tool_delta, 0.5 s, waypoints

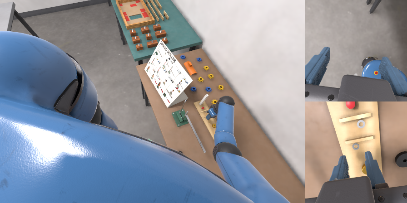R 403 878 326, 0 100 0, 95 0 33, 34. L -366 692 334, 8 91 41, 98 0 -19, 94. Base. Camera 1721, 0 89 45, 100 0 0

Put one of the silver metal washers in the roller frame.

R501501522500500500495 L500500500 B500500500
